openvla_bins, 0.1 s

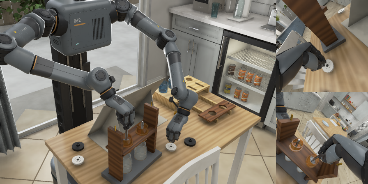R -48 131 1108, 4 89 46, 87 20 -45, 0, tips 17 42 122, 24 53 124, 6 49 123, -14 43 56. L 164 230 1348, -3 86 51, 55 -41 72, 0, tips 16 -45 122, 24 -50 124, 6 -47 123, -14 -43 57. Base. Camera 937, 3 -86 -51

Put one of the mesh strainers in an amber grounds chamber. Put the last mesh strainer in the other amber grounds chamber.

128 130 129 128 128 128 0 128 128 128 128 128 128 128 128 128 128 128 128 128 128 128 128 128 128 0 128 128 128 128 128 128 128 128 128 128 128 128 128 128 128
